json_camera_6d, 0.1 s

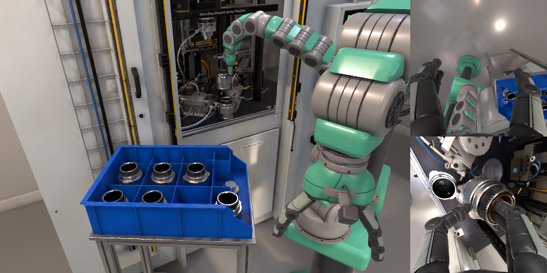R 111 -337 1538, -10 59 80, -31 -78 54, 19, tips 0 -22 145, 12 13 146, -12 15 146. L 197 166 467, 4 88 47, -96 -10 27, 126, tips 0 75 145, 12 -74 147, -12 -74 147. Camera 667, -4 -88 -47
{"right": {"position": [0.111, -0.337, 1.538], "rotation": [-0.946, 0.196, -0.260, -0.310, -0.784, 0.537], "gripper": 0.019, "thumb": [0.000, -0.022, 0.145], "index": [0.012, 0.013, 0.146], "middle": [-0.012, 0.015, 0.146]}, "left": {"position": [0.197, 0.166, 0.467], "rotation": [-0.281, 0.463, -0.840, -0.959, -0.098, 0.267], "gripper": 0.126, "thumb": [0.000, 0.075, 0.145], "index": [0.012, -0.074, 0.147], "middle": [-0.012, -0.074, 0.147]}}

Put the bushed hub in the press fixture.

{"right": {"position": [0.085, -0.355, 1.562], "rotation": [-0.943, 0.190, -0.272, -0.310, -0.798, 0.516], "gripper": 0.005, "thumb": [0.000, 0.000, 0.135], "index": [0.012, -0.003, 0.139], "middle": [-0.012, 0.001, 0.139]}, "left": {"position": [0.198, 0.167, 0.467], "rotation": [-0.281, 0.463, -0.841, -0.959, -0.099, 0.266], "gripper": 0.126, "thumb": [0.000, 0.075, 0.145], "index": [0.012, -0.074, 0.147], "middle": [-0.012, -0.074, 0.147]}}
